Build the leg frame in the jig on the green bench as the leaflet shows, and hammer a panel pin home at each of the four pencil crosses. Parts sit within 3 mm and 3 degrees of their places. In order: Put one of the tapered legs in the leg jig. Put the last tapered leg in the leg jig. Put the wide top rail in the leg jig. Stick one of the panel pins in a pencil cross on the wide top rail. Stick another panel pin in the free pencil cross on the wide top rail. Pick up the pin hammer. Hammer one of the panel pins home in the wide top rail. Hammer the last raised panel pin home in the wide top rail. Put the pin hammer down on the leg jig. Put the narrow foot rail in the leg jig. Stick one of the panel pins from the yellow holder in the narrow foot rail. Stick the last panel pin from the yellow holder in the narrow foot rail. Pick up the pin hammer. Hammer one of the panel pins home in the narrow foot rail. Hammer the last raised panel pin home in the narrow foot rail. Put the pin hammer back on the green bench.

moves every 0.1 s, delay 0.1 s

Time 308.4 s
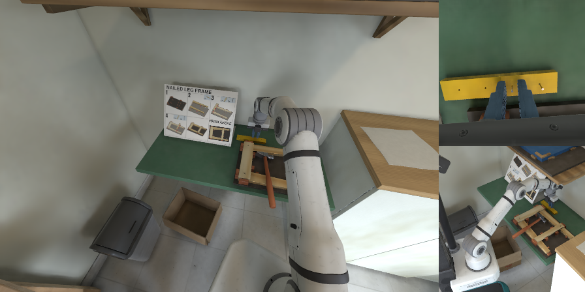C547 R555667419502600509598500478015e553569328 E529547

hold
R499500499500500500485
hold
hold
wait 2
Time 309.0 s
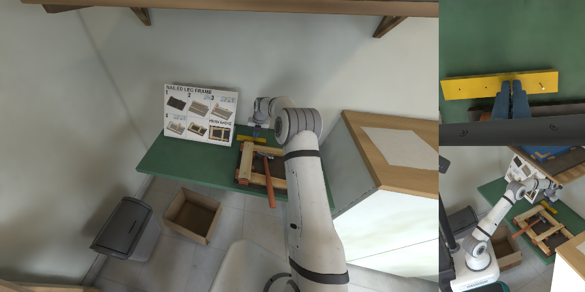C547 R555667419502600510598500478002e553569328 E529547

hold
R500498500
R500496500
R500494500
R499493500
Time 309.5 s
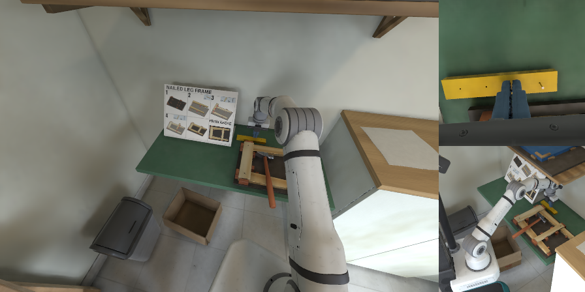C547 R555666419502600509598500478002e553569328 E529547

R499489501
R500483501
R502475499
R506470495
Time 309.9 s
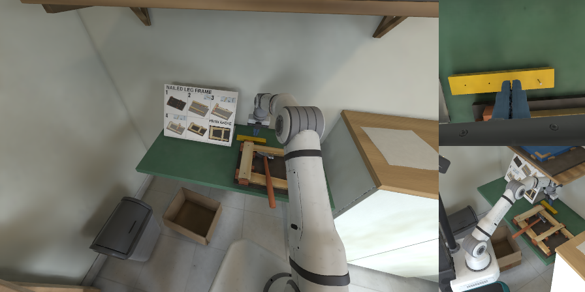C547 R555661419502600509598500478002e553567327 E529547

R517472485
R528477476
R536485469500501500500
R539492467499502500500
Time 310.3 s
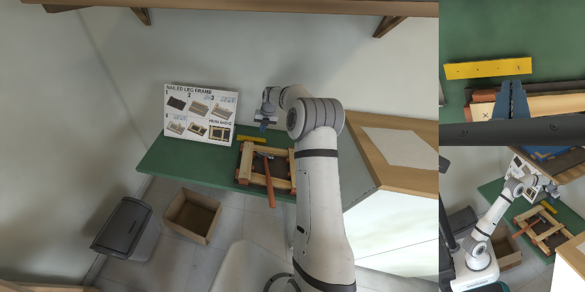C547 R565650411502599510598501478002e557555319 E529547

R539497466499503500500
R539498467500503500500
R539497466500503499500
R539497466500503499500
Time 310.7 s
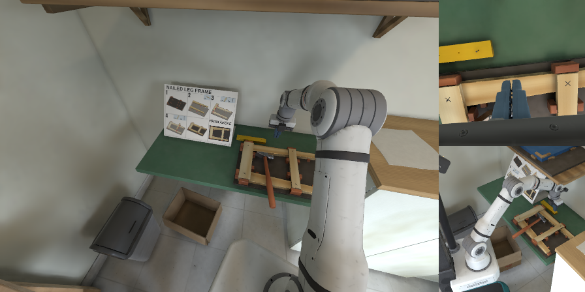C547 R581649397502599510597501474002e565546310 E529547

R534498462500503500500
R525500457500503500500
R513500452
R503501450499503500500
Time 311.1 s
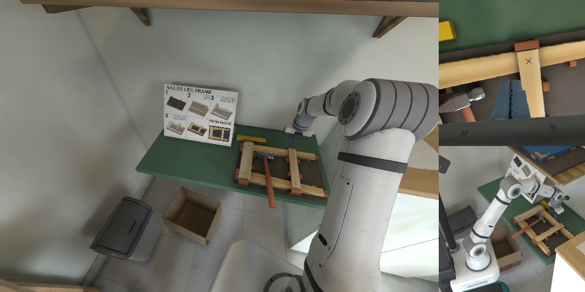C547 R592649380503599510596501471002e569537299 E529547

R499502449499503500500
R497503448500503500500
R496502447500503500500
R496502447
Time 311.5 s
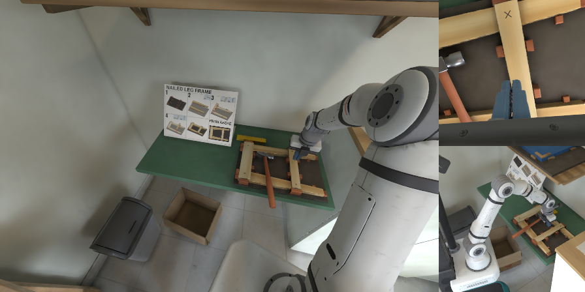C547 R591650359503599510594501466002e567528286 E529547

R496504451499501500500
R497508457499501500500
R498513472
R499516486
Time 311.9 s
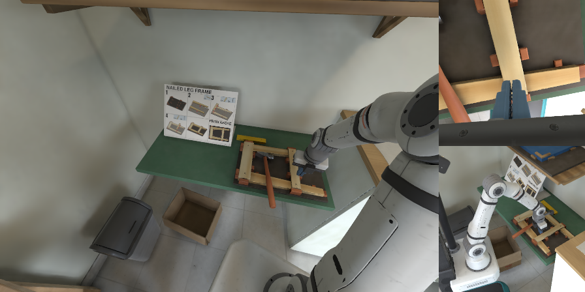C547 R590652342503599510594501465002e566524277 E529547

R500512497
hold
hold
hold
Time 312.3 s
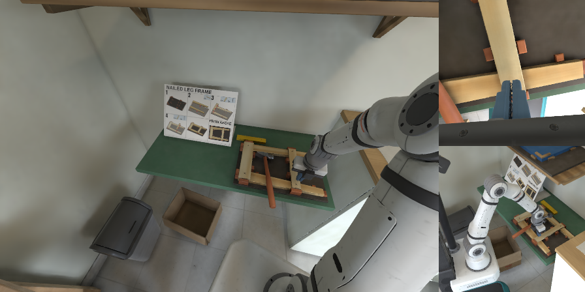C547 R590656341503599509594500465002e566525278 E529547

R499503498499500500500
R498507496497500501500
R498508497
R499506499
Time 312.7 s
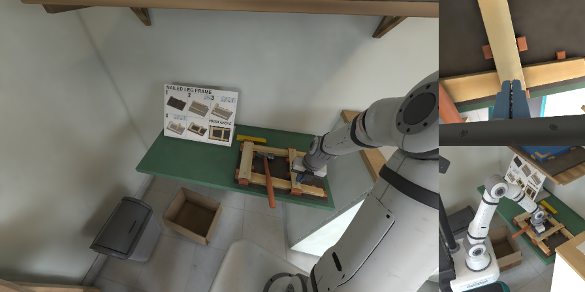C547 R589658340502600507594500465002e567525280 E529547

R499503499
R499502499
hold
hold
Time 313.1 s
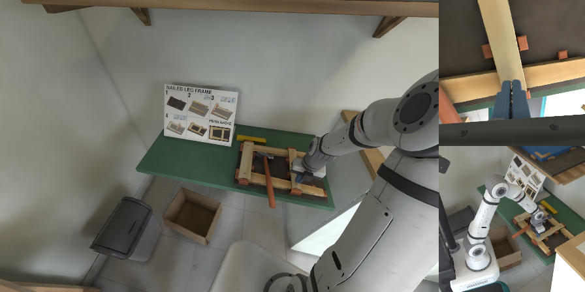C547 R589658340502600507594500465002e567526280 E529547

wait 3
R500504500
R500505499499500499500
R501505498497500494500
R503506498495500489500
R503505499496500491500
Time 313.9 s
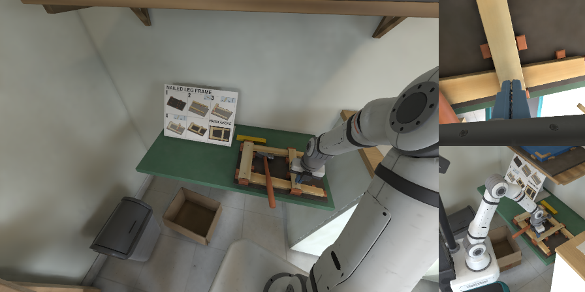C547 R589659339508600505594495465002e566526281 E529547

hold
R502505500500500499500
hold
hold
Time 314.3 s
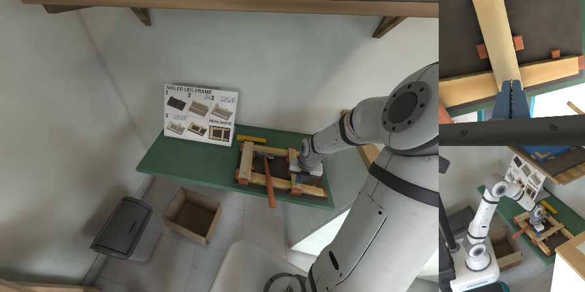C547 R590659339513599503593488465001e565526282 E529547

R502506499497500494500
R504507499495500488500
R503507499495500486500
R503507499496500489500
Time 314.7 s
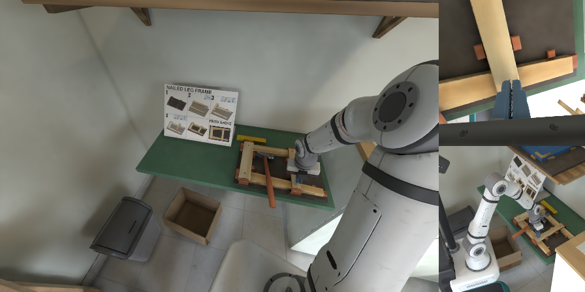C547 R591659339523597499591478466002e564526284 E529547

R503507499497500493500
hold
hold
hold
